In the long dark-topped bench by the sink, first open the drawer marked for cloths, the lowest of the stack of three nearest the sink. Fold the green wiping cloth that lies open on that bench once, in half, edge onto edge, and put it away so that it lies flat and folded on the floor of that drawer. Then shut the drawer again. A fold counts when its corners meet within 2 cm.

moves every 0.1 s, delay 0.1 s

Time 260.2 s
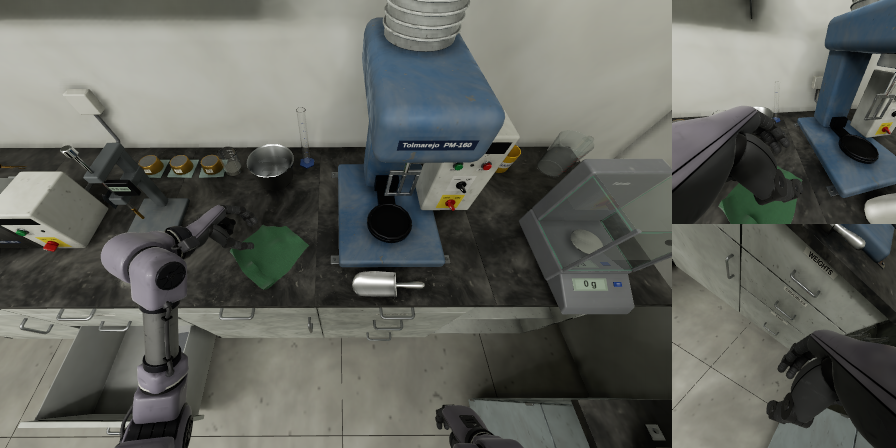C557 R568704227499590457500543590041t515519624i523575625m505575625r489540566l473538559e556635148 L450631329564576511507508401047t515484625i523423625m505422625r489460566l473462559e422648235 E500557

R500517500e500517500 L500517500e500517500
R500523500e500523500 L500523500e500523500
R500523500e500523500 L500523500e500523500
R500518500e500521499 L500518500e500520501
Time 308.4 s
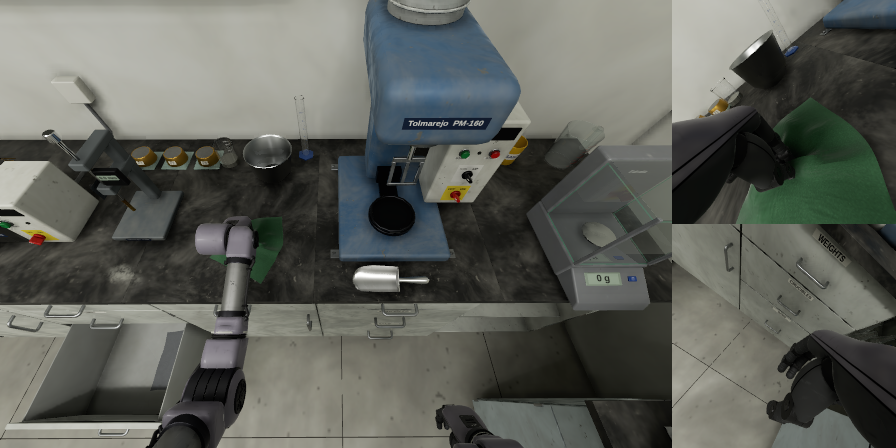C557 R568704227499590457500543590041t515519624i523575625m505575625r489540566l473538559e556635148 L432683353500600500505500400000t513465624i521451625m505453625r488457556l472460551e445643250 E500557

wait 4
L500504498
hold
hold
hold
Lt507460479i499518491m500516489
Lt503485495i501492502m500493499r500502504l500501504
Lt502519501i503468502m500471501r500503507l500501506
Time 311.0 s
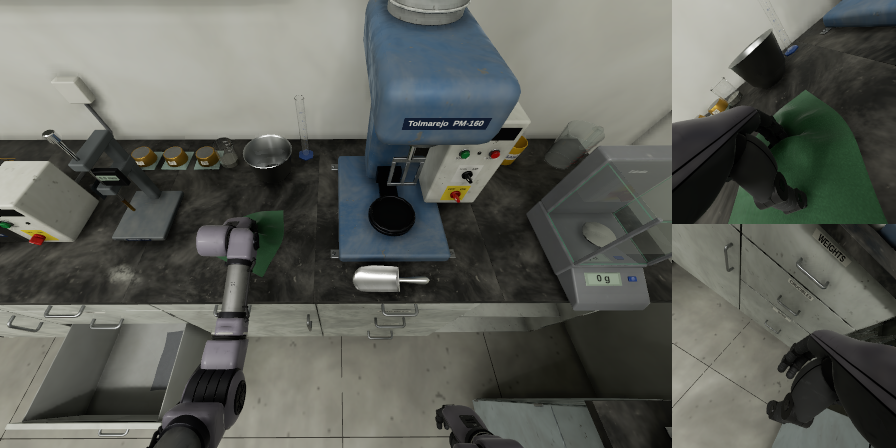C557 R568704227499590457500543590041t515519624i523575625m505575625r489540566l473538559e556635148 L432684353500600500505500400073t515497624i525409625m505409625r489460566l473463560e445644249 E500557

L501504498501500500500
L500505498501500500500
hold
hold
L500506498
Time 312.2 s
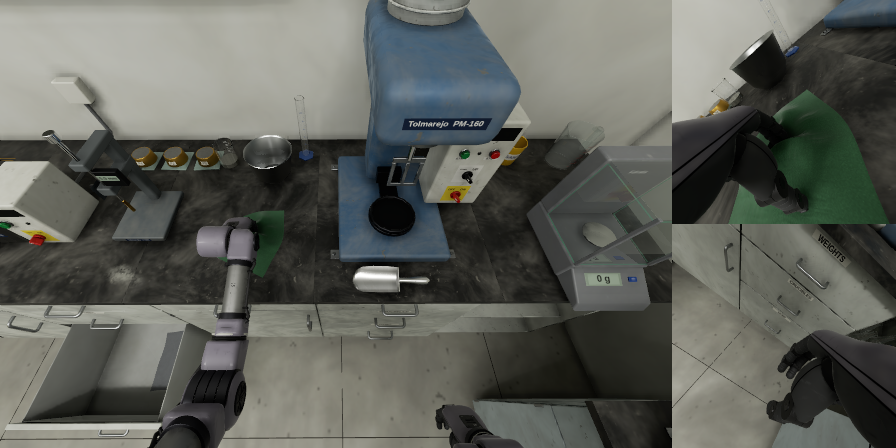C557 R568704227499590457500543590041t515519624i523575625m505575625r489540566l473538559e556635148 L432684353500600501505501400083t514502625i525403626m505403626r489460566l473463560e445644249 E500557

Lt501513496i501493499m500491500
Lt501510496i501495499m500494500
Lm500496500
L501504498t500499501m500498501
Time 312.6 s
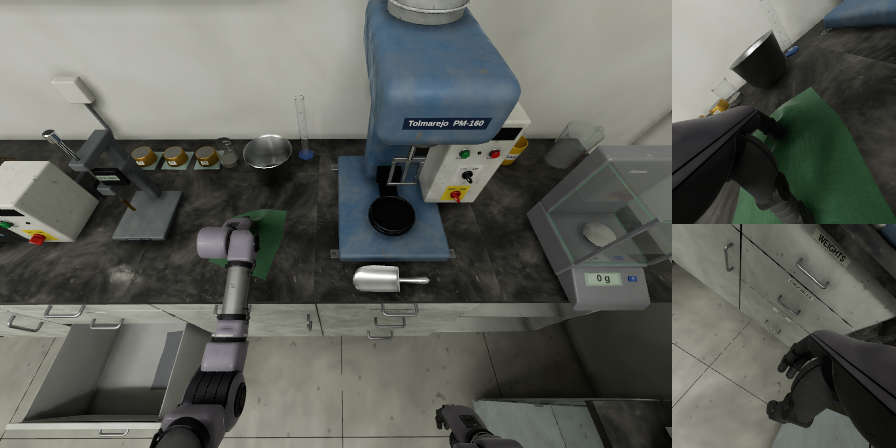C557 R568704227499590457500543590041t515519624i523575625m505575625r489540566l473538559e556635148 L432685353500600502505502400096t516517621i526395625m505392624r489460566l473463560e445644249 E500557

L501505498t500495503
Lt499494503m500501501
L500506498t500494502
Lt500493502m500502500
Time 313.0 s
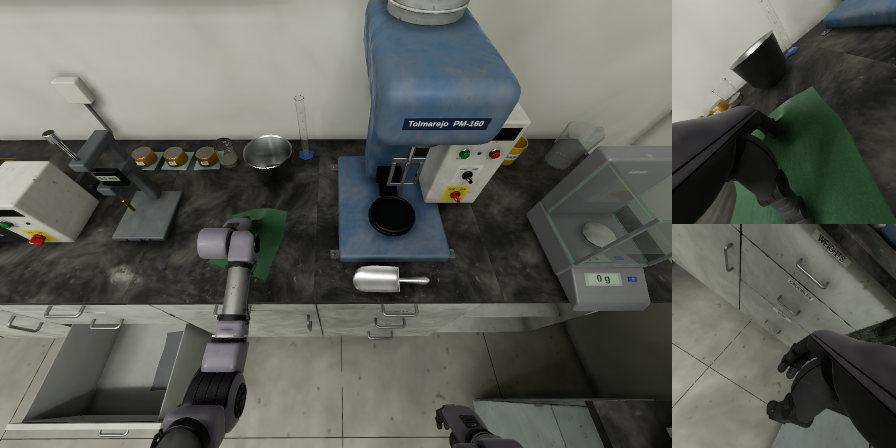C557 R568704227499590457500543590041t515519624i523575625m505575625r489540566l473538559e556635148 L432685353500600502505502400096t515517621i526396625m505390625r489460566l473463560e445644248 E500557

Lm500503501
Lt500492503m500504501
Lt500492503i500498499
Lt500492503m500505501
L501506497t500492502
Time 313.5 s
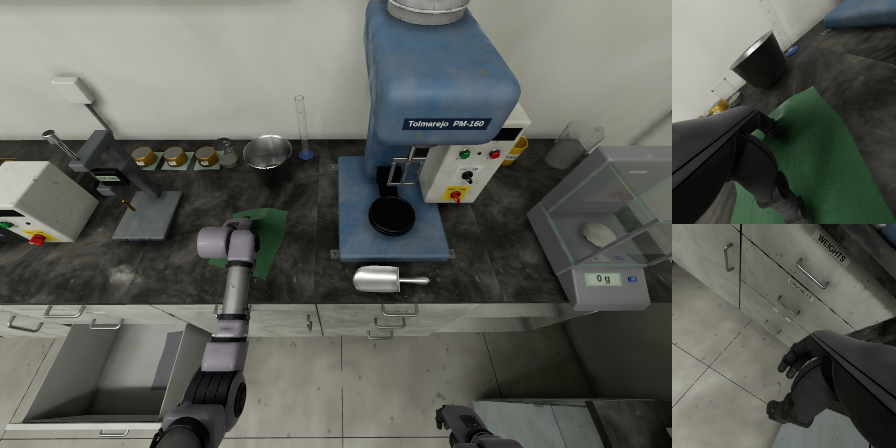C557 R568704227499590457500543590041t515519624i523575625m505575625r489540566l473538559e556635148 L432685353500600502505502400096t515515622i526396625m505391625r489460566l473463560e445644249 E500557

Lt500492503m500505501
Li500496499
Lt501493502i501495498m500504501
Lt501493502i500496499m500504501
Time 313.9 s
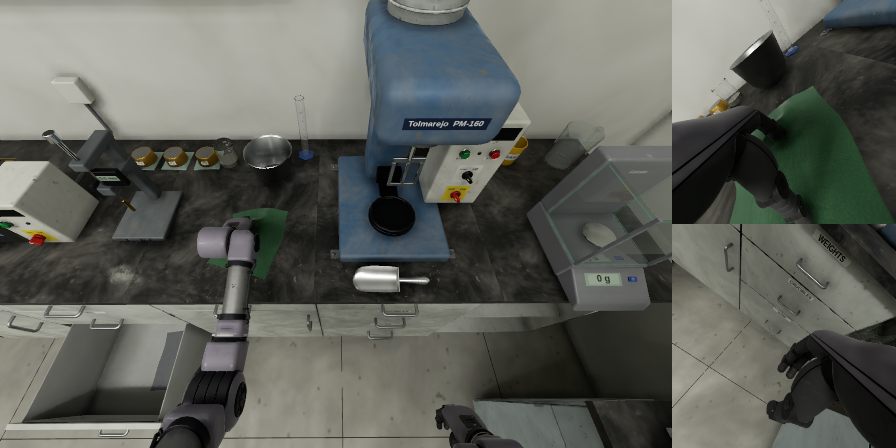C557 R568704227499590457500543590041t515519624i523575625m505575625r489540566l473538559e556635148 L432684353500600502505502400096t514513623i526397625m505393625r489460566l473463560e445644249 E500557

Li500499500
Lt501493502m500504501
hold
L500499499t501490503i500502501m500504500
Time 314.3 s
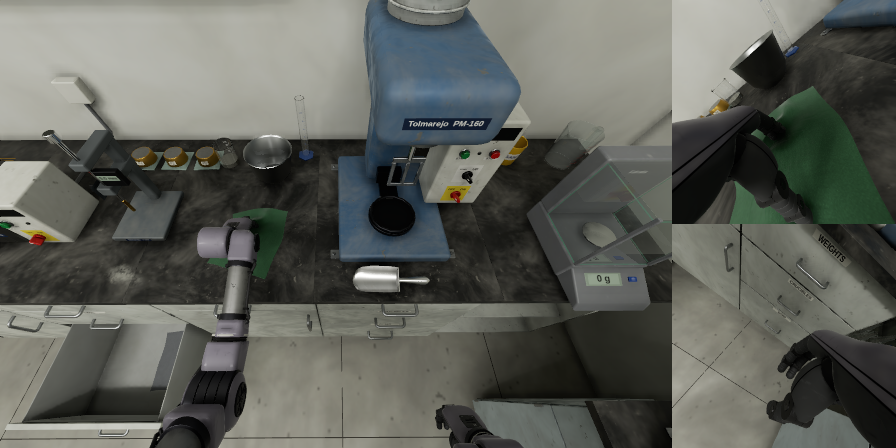C557 R568704227499590457500543590041t515519624i523575625m505575625r489540566l473538559e556635148 L432684353500600502505502400096t514512623i526394624m505393625r489460566l473463560e445644249 E500557

L500492498t501489502i500505501m500506500
L499485499t500489501i499508501m500508500
L494479501500503500500t500492499i499509500m500509500
L487478505500506500500t500494499i499509500m500510500
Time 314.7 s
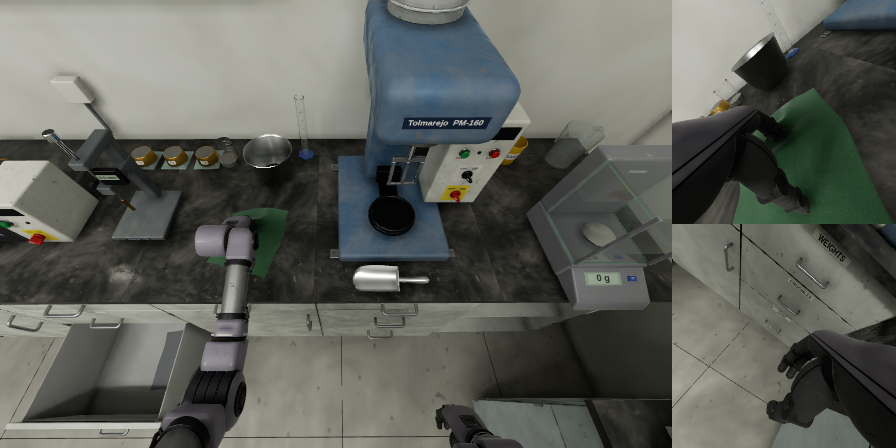C557 R568703227499590457500543590041t515519624i523575625m505575625r489540566l473538559e556635148 L432681353500600502505502400085t515501625i525401626m505400625r489460566l473463560e445644249 E500557

L479483508500510500500t500499500i500504500m500505500
L474490509499512500500t500498500i500504500m500505500
L472492509499513500500t500490500l500500499
L474492509499512499500t501474498i499510501m500511499r500500497l500500498
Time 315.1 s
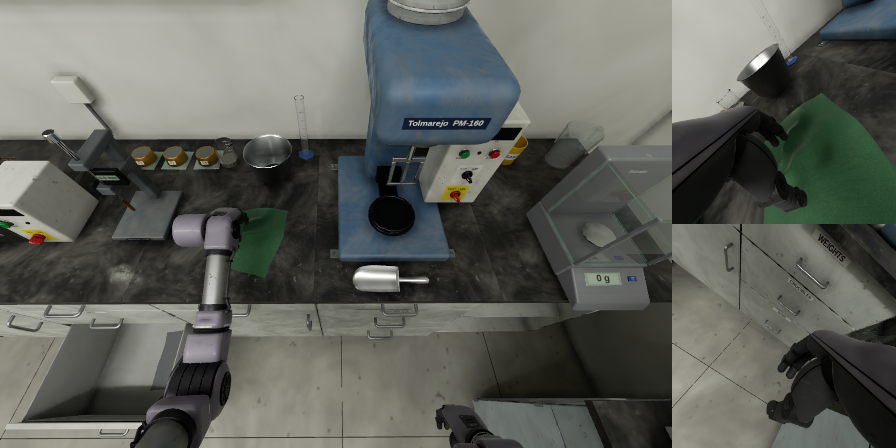C557 R568703227499590457500543590041t515519624i523575625m505575625r489540566l473538559e556635148 L424674355500600501492501400072t515496625i525409626m505409625r489460566l473463560e436641253 E500557

L477493508500511499500t500502500i500501500m500501500r500501500l500499500
L483495506500508500500i500499499r500500501l500500501
L491498503500504500500t499514500i500497499
hold
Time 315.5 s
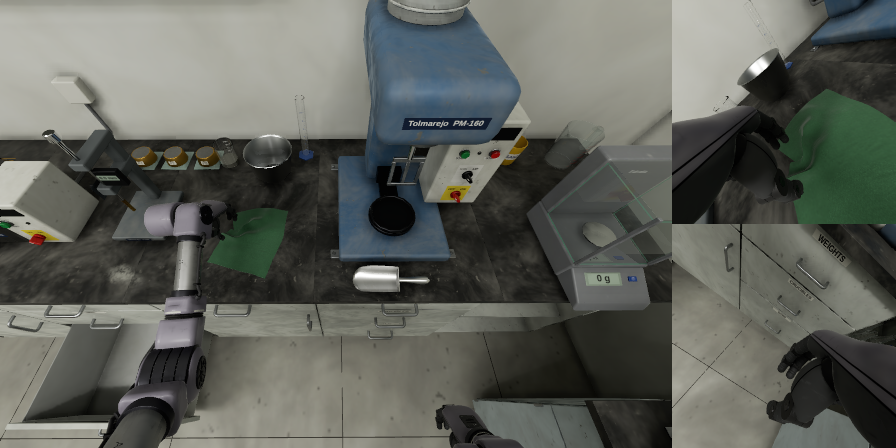C557 R568704227499590457500543590041t515519624i523575625m505575625r489540566l473538559e556635148 L415672359500600500477500403061t516490625i524413626m505413625r489460565l473462559e427635258 E500557

L500501500
hold
L500502501t500498500i500503500m500502500
L503509505500498501500t500495500i499506500m500505500
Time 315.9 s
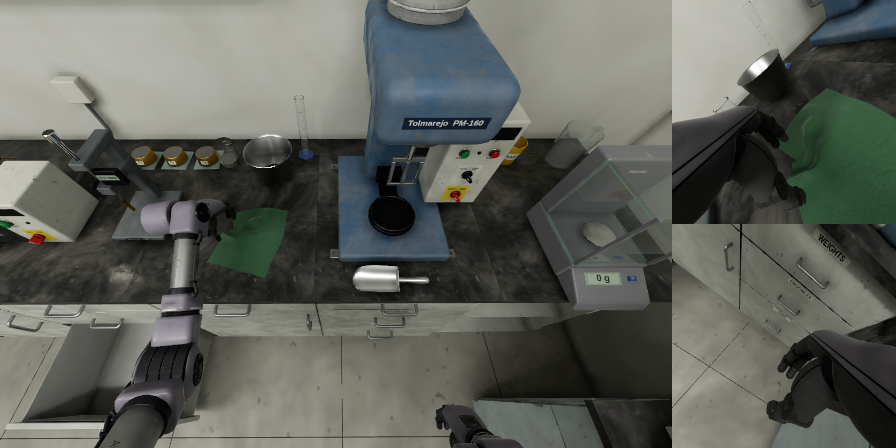C557 R568704227499590457500543590041t515519624i523575625m505575625r489540566l473538559e556635148 L414672359501600500476500403067t515494624i524412625m505412625r489460566l473463560e426634259 E500557

L505517508500497501500t500495500m500505500
L505521507501497500500t500499500i500501500m500501500
L503520505501498500500t500490499i500505500m500505499r500500499l500500499
L501518502t500499500i500501500m500502500r500501500l500500499
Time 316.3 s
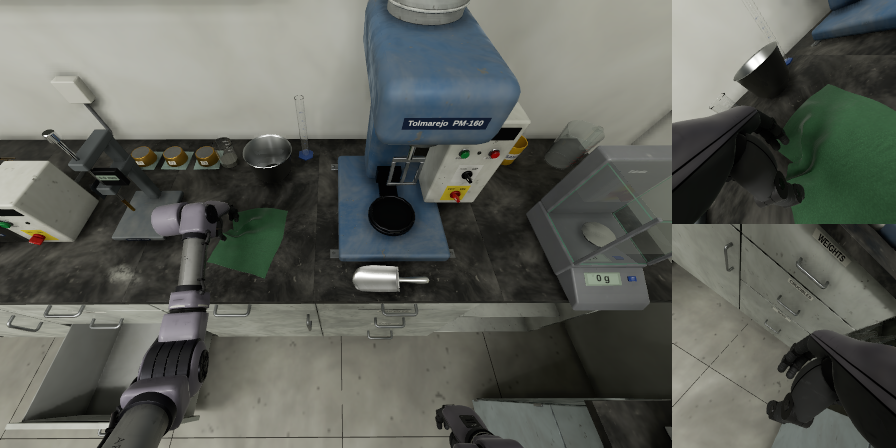C557 R568704227500590457500543590041t515519624i523575625m505575625r489540566l473538559e556635148 L416677362500600500479500402058t515490624i524417625m505416625r489460566l473463560e429634260 E500557

L500514501t500496500i500503500m500503500
Lt500503500i500498500m500499500l500500501
Lm500499500
Lr500499500
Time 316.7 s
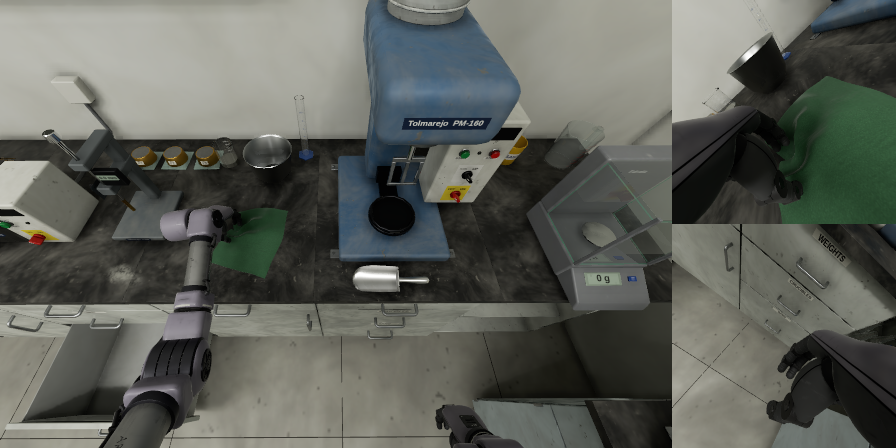C557 R568704227499590457500543590041t515519624i523575625m505575625r489540566l473538559e556635148 L416683362500600501480501402052t515486624i524420625m505419625r489461566l473463559e430634261 E500557

L500501500500499500500
hold
hold
hold
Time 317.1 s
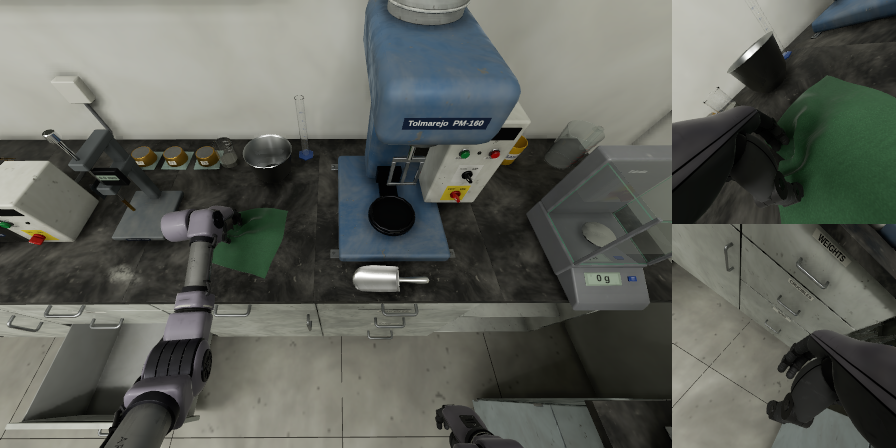C557 R568704227499590457500543590041t515519624i523575625m505575625r489540566l473538559e556635148 L416683362500600501480501402055t515488624i524418625m505418625r489460566l473463560e430634261 E500557

L500502500
L500504500
L500505500
L500505499
L500506499
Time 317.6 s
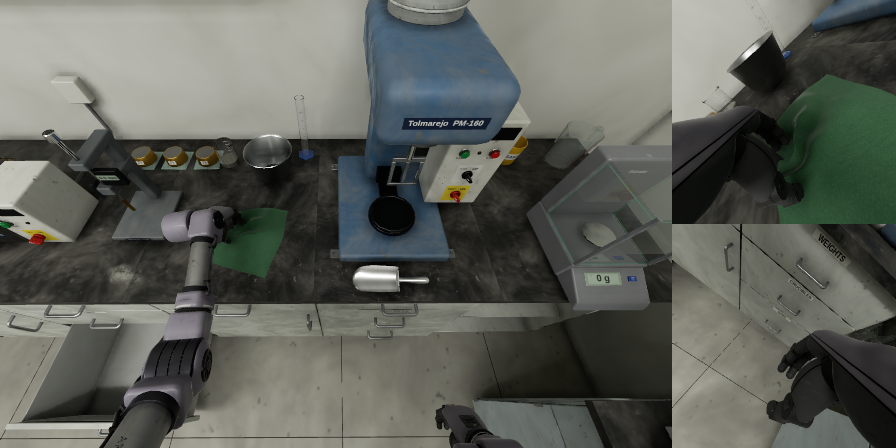C557 R568704227499590457500543590041t515519624i523575625m505575625r489540566l473538559e556635148 L416684362500600501480501402056t515489624i524418625m505418625r489460566l473463560e430634261 E500557

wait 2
Lt500498501
Lt500497501
Lm500499501
hold
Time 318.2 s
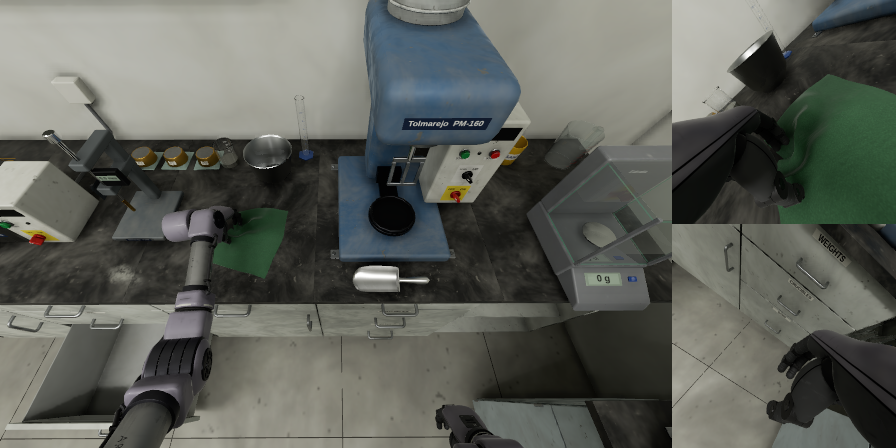C557 R568704227499590457500543590041t515519624i523575625m505575625r489540566l473538559e556635148 L416684363500600501481501402056t515490625i524418625m505418625r489460566l473463560e430633261 E500557

Lt499497500
Lt499500500i500497500m500496500
Lt499504500i501493500m500491500
L500506497t500509500i501490500m500487500
Lt500514499i501490500m500484499
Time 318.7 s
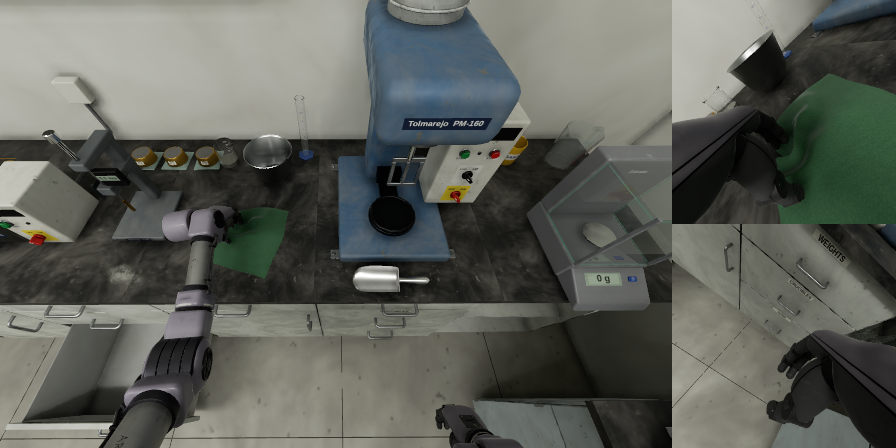C557 R568704227499590457500543590041t515519624i523575625m505575625r489540566l473538559e556635148 L416684363500600501481501402063t515491625i524413625m505413625r489460566l473463560e430633261 E500557

Lt500518499i501490500m500483499
Lt500519497i501490500m500483499
Lt501517495i501489499m500484499
L501506497t501512495i501491498m500495500
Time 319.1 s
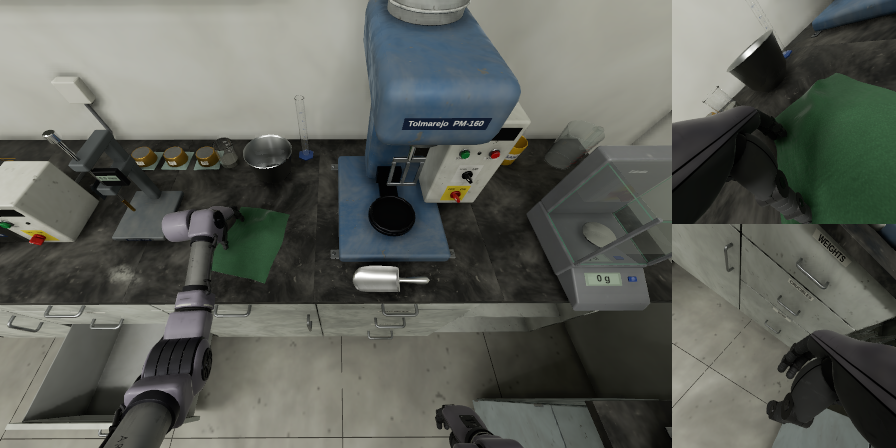C557 R568704227499590457500543590041t515519624i523575625m505575625r489540566l473538559e556635148 L416684363500600501480501402096t514509624i525401626m505394624r489460566l473463560e430634261 E500557

Lt501502499i501495498m500504501
Lt500495502m500508501
L500505499t500493503i500499499m500509501
Lm500508501
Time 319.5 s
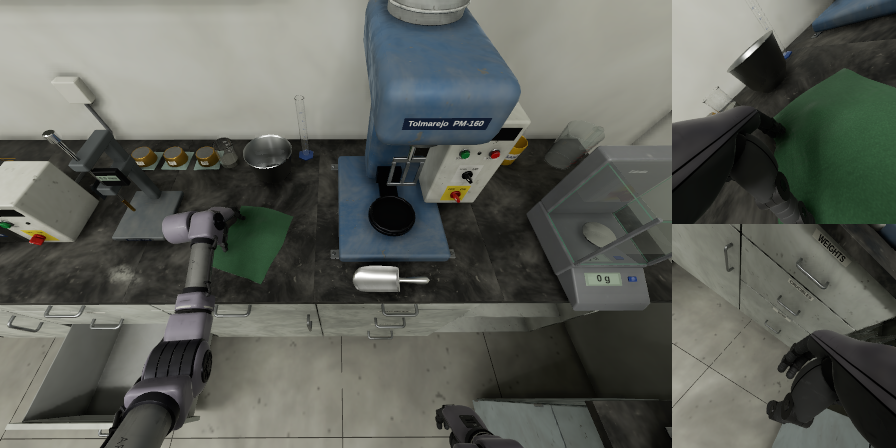C557 R568704227499590457500543590041t515519624i523575625m505575625r489540566l473538559e556635148 L416685362500600502480502402096t515517621i526394624m505390624r489460566l473463560e430634260 E500557

L500506498t500494502m500507502
Lt500494502
Lt500494502m500505502
Lt500494502
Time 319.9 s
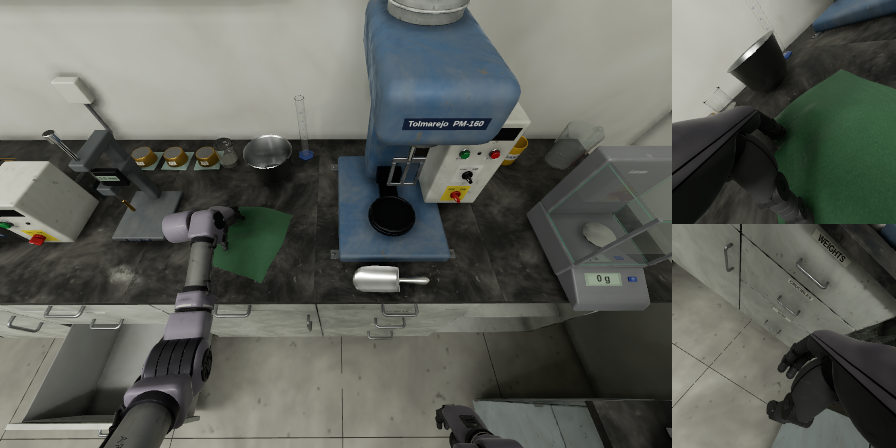C557 R568704227499590457500543590041t515519624i523575625m505575625r489540566l473538559e556635148 L416685363500600502480502402096t515514622i526396625m505393625r489460566l473463560e430634261 E500557

hold
L501507496i500497499
Lt500495501i500498499
L501506496t500495501
Li500499500
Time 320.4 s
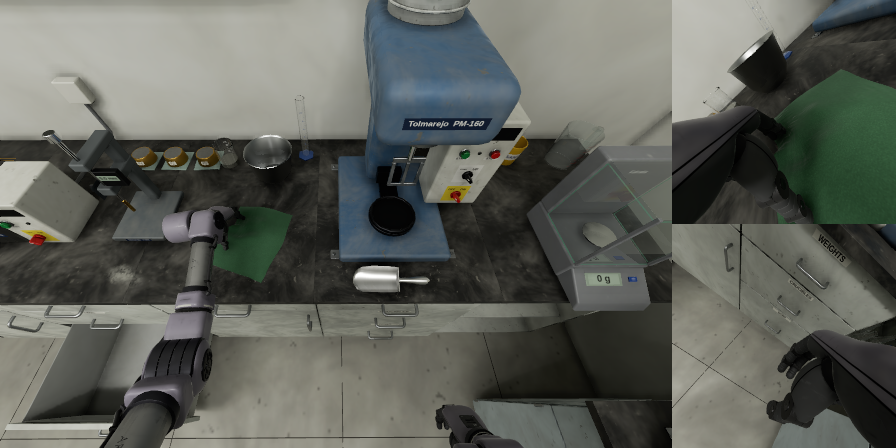C557 R568704227499590457500543590041t515519624i523575625m505575625r489540566l473538559e556635148 L416684363500600502480502402096t515512623i526396625m505393625r489460566l473463560e430634261 E500557

Lm500505501
L500507497t501496501
hold
hold
Lt501497500
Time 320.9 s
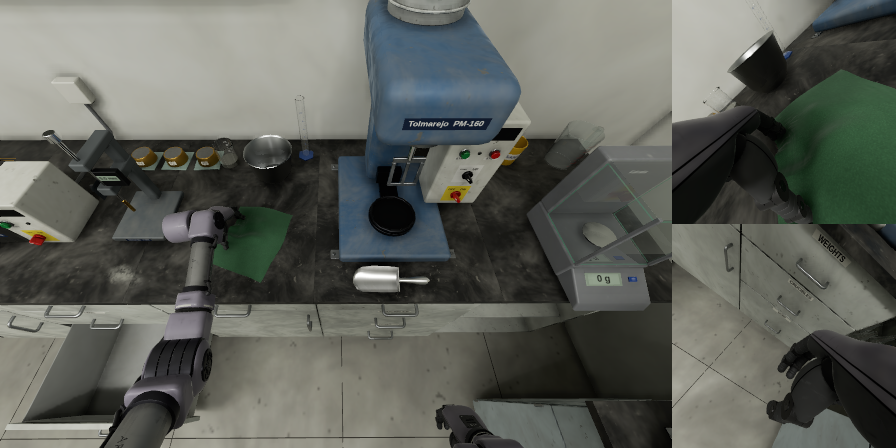C557 R568704227499590457500543590041t515519624i523575625m505575625r489540566l473538559e556635148 L416684363500600502480502402096t515511623i526394624m505394625r489460566l473463560e430634261 E500557

hold
L501506496
Lm500503501
hold
L501507497
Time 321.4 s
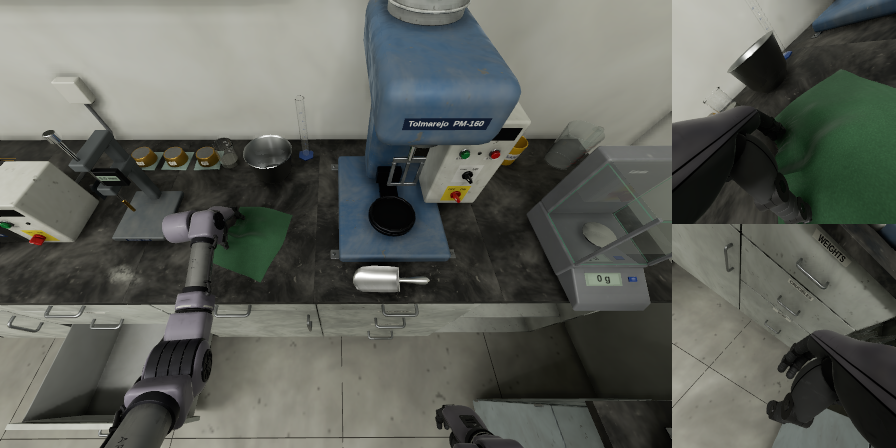C557 R568704227499590457500543590041t515519624i523575625m505575625r489540566l473538559e556635148 L416684363500600502480502402096t515509623i526394624m505394625r489460566l473463560e430634260 E500557

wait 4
L501506497
Lt501499501m500502502
hold
hold
Lt501499500
Lm500501500
hold
hold
Lm500501500
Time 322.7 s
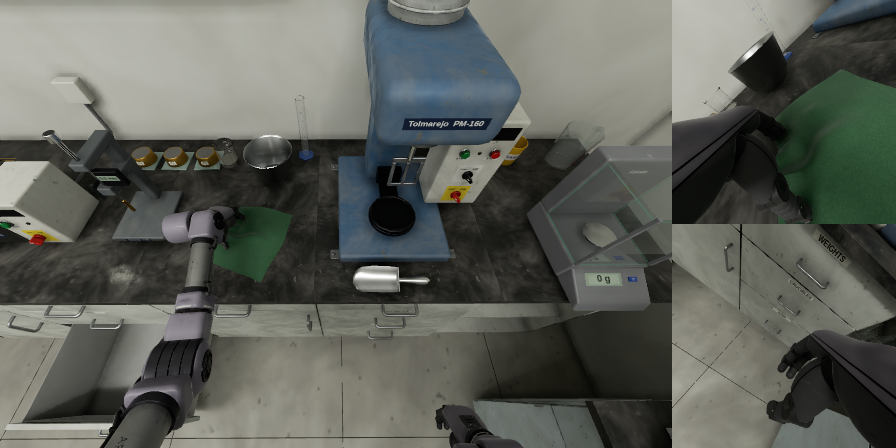C557 R568704227499590457500543590041t515519624i523575625m505575625r489540566l473538559e556635148 L416684363500600502480502402096t515509623i526394624m505395626r489460566l473463560e430634260 E500557

hold
Lm500500501
hold
hold
Lm500501500
hold
hold
hold
hold
L501507497
hold
hold
hold
Lm500500501
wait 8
Lm500501500
hold
hold
Lm500502501
hold
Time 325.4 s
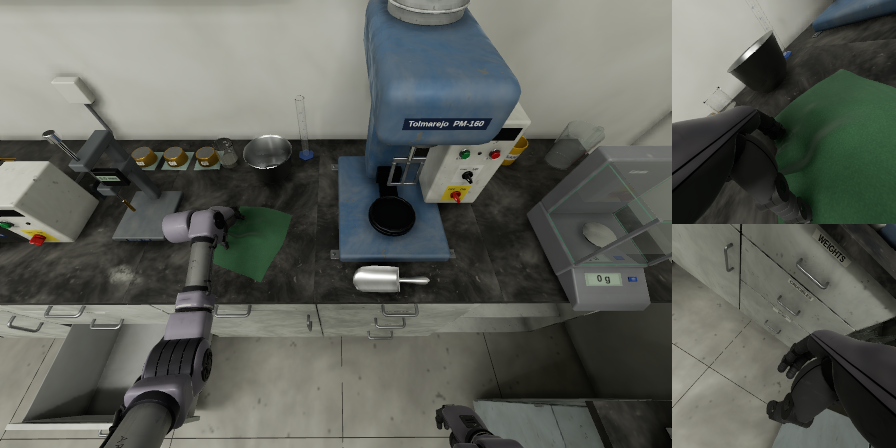C557 R568704227499590457500543590041t515519624i523575625m505575625r489540566l473538559e556635148 L416684363500600502480502402096t516509623i526394624m505394625r489460566l473463560e430634261 E500557

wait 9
Lm500503501
hold
hold
hold
hold
hold
hold
Lm500503501
Lm500503502
hold
hold
L501507496
hold
hold
Lm500503500
hold
hold
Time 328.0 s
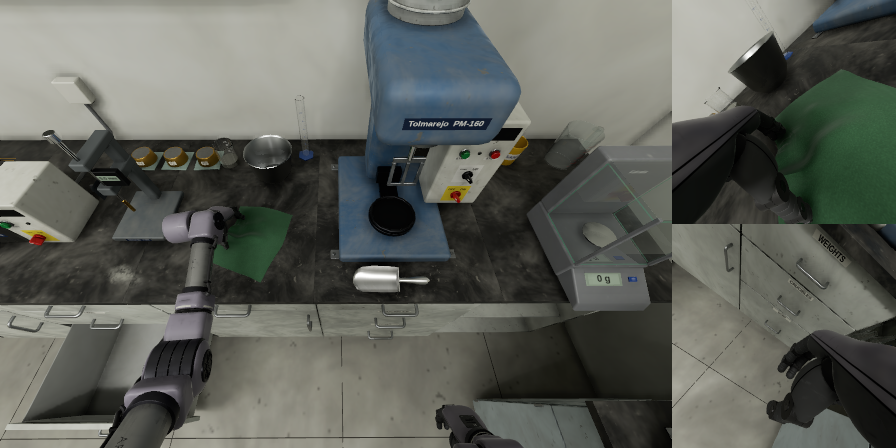C557 R568704227499590457500543590041t515519624i523575625m505575625r489540566l473538559e556635148 L416684363500600502480502402096t516509623i526394624m505394626r489460566l473463560e430634260 E500557

hold
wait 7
L501505496497500500500
L501504497
L501504497496500500500
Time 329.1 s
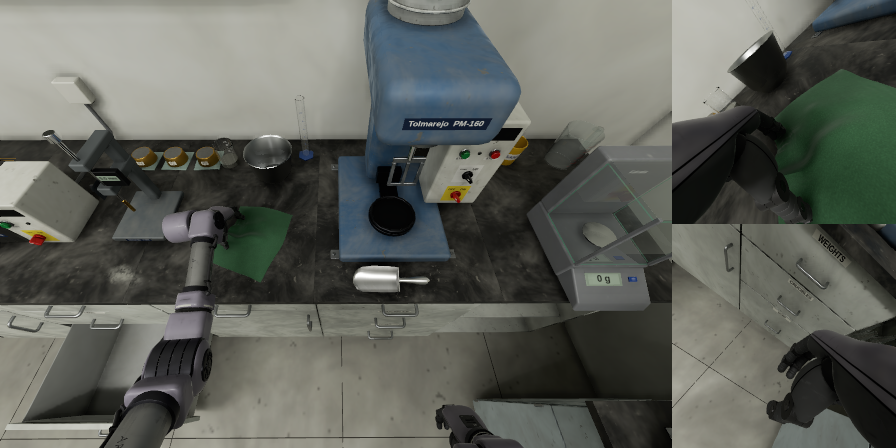C557 R568704227499590457500543590041t515519624i523575625m505575625r489540566l473538559e556635148 L416684363500600502480502402096t516509623i526394624m505393625r489460566l473463560e430634261 E500557

L501504498496501500500t499503500
L501504502496501500500
L500504507t499503500
L500505511497501500500
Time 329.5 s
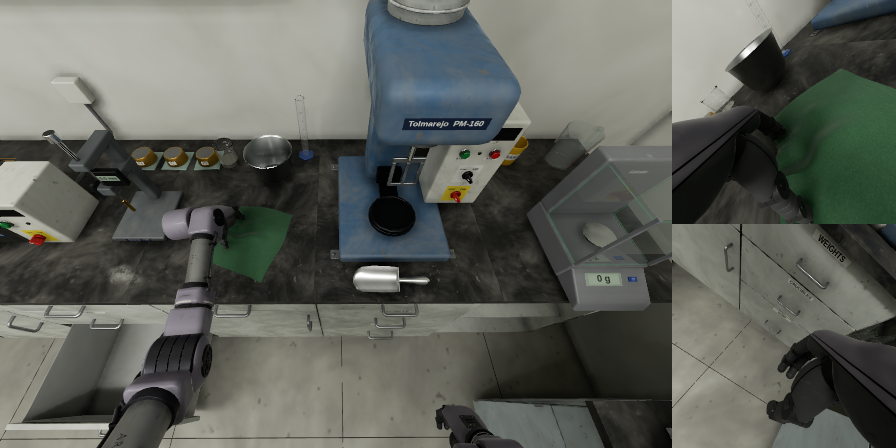C557 R568704227499590457500543590041t515519624i523575625m505575625r489540566l473538559e556635148 L416684363500600499480499402096t515511623i526394624m505395625r489460566l473463560e430632263 E500557

L500505514
L500504514
L501504513498501500500m500499501
L501504508m500498501
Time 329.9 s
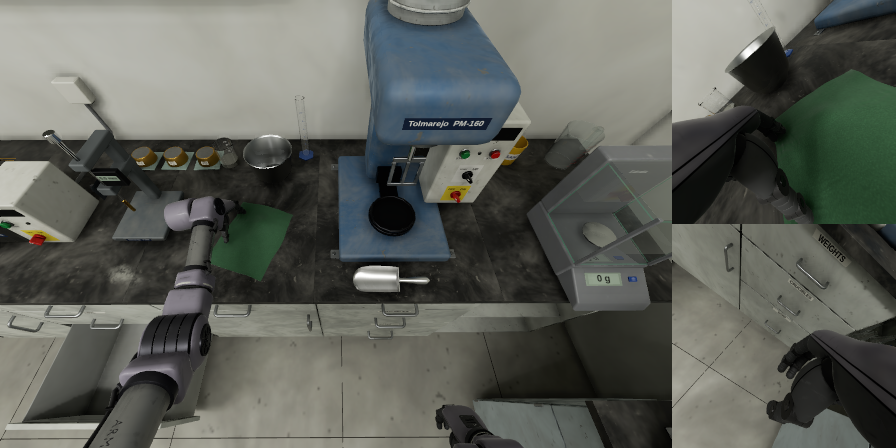C557 R568704227499590457500543590041t515519624i523575625m505575625r489540566l473538559e556635148 L415684370500600498479498402096t515512623i526394624m505397625r489460566l473463560e431623271 E500557

Lm500497501
Lm500497501
hold
Lm500498500
